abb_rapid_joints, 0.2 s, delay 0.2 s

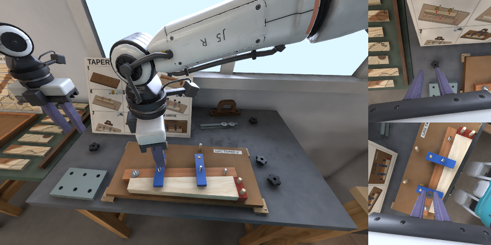R joints 124 -3 -110 91 -55 72 -20, 366 76 111, 0 -1 -100, -98 -21 0, 23. L joints 121 61 -117 93 104 -90 32, 469 379 113, 0 0 -100, 5 -100 0, 35. Torso joints 324. Base. Camera 153 3 440, 74 2 -67, 3 -100 0
T_ROB_R: MoveAbsJ [123.6,-2.9,-109.5,91.2,-55.1,71.8,-20.0], vmax, fine, tool0;
T_ROB_R: g_MoveTo 22.8;
T_ROB_L: MoveAbsJ [121.2,61.3,-117.0,93.2,104.2,-90.1,31.6], vmax, fine, tool0;
T_ROB_L: g_MoveTo 35.3;
Set_torso [324.5];
Set_base [0.0,0.0,0.0];

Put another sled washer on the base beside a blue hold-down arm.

T_ROB_R: MoveAbsJ [123.2,-4.4,-110.5,92.3,-55.1,69.2,-18.8], vmax, fine, tool0;
T_ROB_R: g_MoveTo 0.3;
T_ROB_L: MoveAbsJ [121.1,61.3,-117.0,93.3,104.2,-90.0,31.6], vmax, fine, tool0;
